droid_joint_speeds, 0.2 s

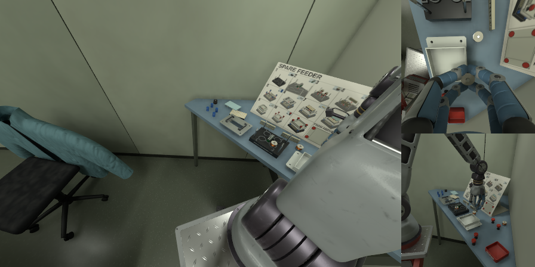R joints 69 17 123 -1 40 -3, 455 -409 115, -1 0 -100, 41 -91 0, 0, tips 19 -7 146, 18 4 147, -18 5 147, -18 -6 147. Torso joints 355. Base. Camera 307 166 527, 66 -21 -73, -30 -95 0

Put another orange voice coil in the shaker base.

[-0.57, -0.14, 0.03, 0.03, 0.09, -0.64, 1.00, 0.000, 0.000, 0.000, 0.000, 0.000, 0.000, 0.000, 0.000, 0.000, 0.000, 0.000, 0.000, 0.000, 0.000, 0.000, 0.00]
